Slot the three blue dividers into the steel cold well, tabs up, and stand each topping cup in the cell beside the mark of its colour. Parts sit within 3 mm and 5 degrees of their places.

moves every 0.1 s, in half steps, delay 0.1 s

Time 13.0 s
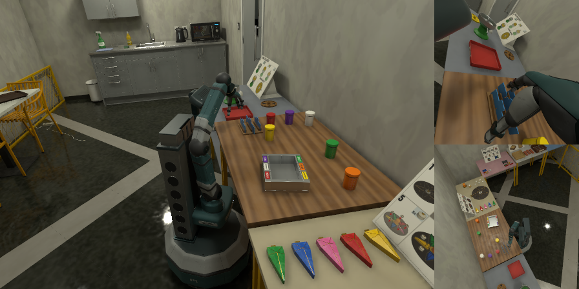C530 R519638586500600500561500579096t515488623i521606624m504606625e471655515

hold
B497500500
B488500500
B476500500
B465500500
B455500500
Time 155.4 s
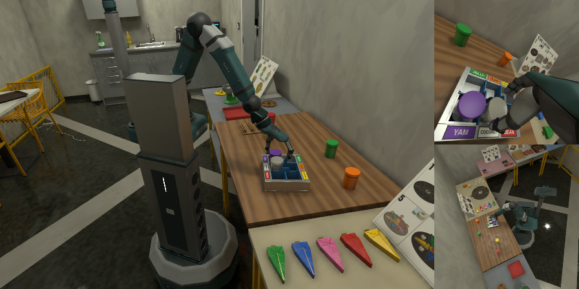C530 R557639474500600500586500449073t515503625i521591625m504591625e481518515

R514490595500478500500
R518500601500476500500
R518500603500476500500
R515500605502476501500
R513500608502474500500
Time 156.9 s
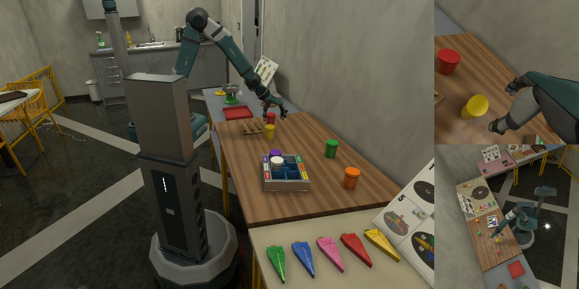C530 R568636553500600500599500515074t515502625i521591625m504591625e483517537

R516498611502476500500
R514500610502478500500
R511500608502480500500
R512502610502480500500
R511514606502480500500
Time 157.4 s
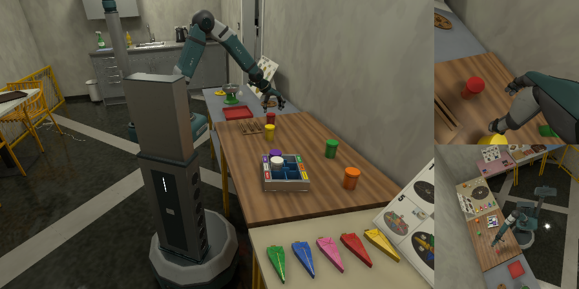C530 R572635581500600500594500535074t515502625i521591625m504591625e489521546

R510528594502484500500
R506540560502490500500
R500544525
R497530507
hold
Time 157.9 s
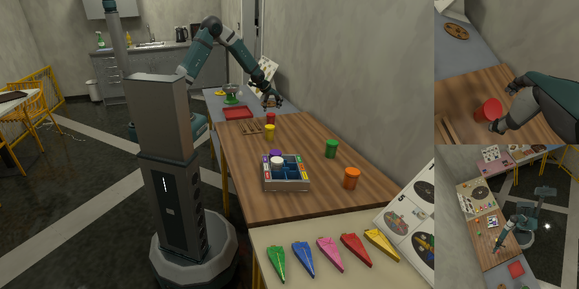C530 R574644596500600500590500544074t515502625i521591625m504591625e496527554

R498502500500500500500
hold
hold
R500508500
R500518502
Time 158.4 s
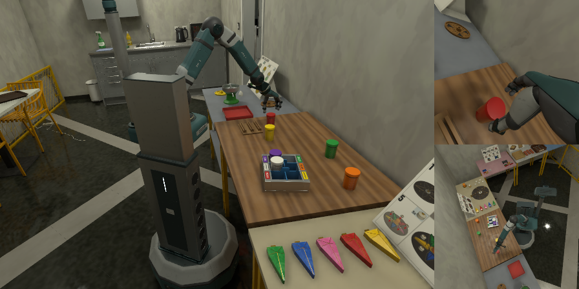C530 R574645596500600500590500544074t515502625i521591625m504591625e496527554

R500526502
R500528502
R500524500
R500520500
hold
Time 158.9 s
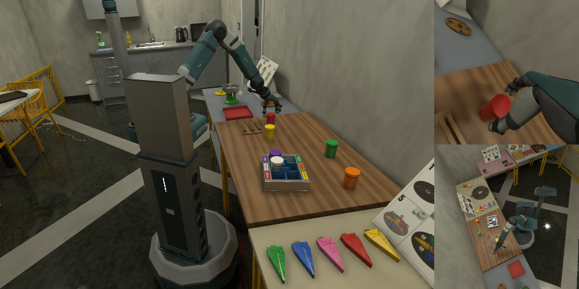C530 R574651597500600500590500544074t515502625i521591625m504591625e500530556

hold
R500500500
hold
Rt500504500i500495500m500495500
hold
Rt500504500i500495500m500495500
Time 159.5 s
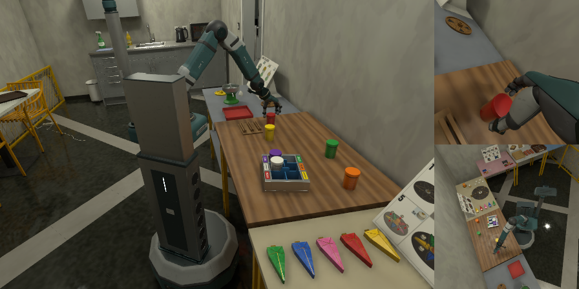C530 R574652597500600500590500544068t515505625i521587625m504588625e500530556

Rt500504500i500495500m500495500
Rt500504500i500495500m500495500
Rt500504500i501495500m500495500
Rt500504500i501495500m500495500
Rt500504500i500495500m500495500
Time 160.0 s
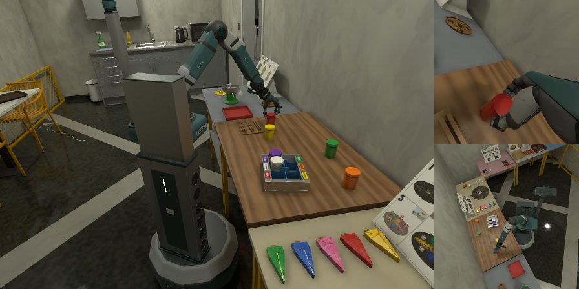C530 R574652597500600500590500544055t515510625i521580625m504580625e500530556

Rt500504500i500495500m500495500
Rt500504500i500495500m500495500
Rt500499500i500499500m500499500
Rt500506500i500497500m500499500
Rt500513499i499494499m500498499
Rt501517497i499490498m500496498
Rt501516498m500495499
Rt501517497i500488498m500493499
